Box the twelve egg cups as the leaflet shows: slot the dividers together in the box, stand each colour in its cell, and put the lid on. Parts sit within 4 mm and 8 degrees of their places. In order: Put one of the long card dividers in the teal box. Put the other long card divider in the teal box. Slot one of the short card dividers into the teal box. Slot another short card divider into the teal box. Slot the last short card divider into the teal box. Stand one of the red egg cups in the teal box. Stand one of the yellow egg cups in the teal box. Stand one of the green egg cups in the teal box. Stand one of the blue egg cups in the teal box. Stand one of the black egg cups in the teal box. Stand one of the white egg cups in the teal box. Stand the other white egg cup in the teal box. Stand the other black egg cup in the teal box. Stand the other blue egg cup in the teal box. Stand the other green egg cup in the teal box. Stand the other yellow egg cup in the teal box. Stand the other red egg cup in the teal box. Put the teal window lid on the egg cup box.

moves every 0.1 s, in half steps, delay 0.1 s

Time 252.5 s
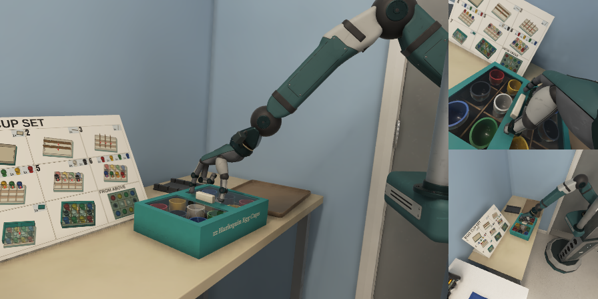C509 R494562466482595476420500560056t515498624i515595625m506544573e591452447

R508448500
R518450498
R531452493
R543454489
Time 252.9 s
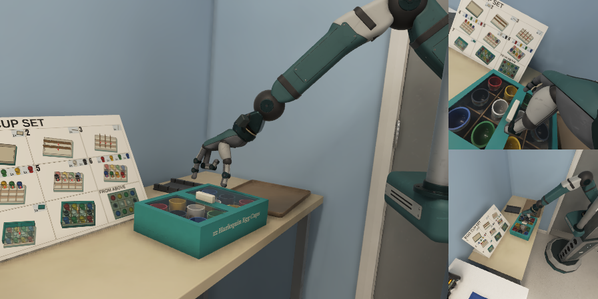C509 R496553466482595476420500560056t515498624i515595625m506543574e596447446

R548456487
R544460488
R533470491
R523482493
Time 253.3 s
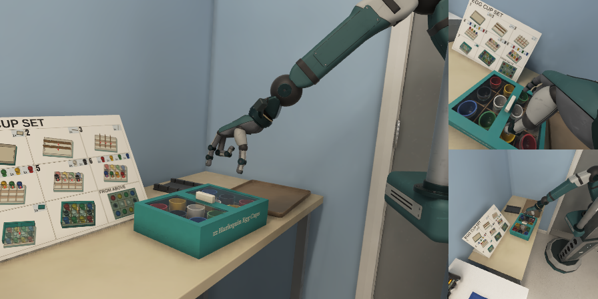C509 R506542463482595476420499560056t515498624i515595625m506543574e608438443

R511492495
hold
R500500500
hold
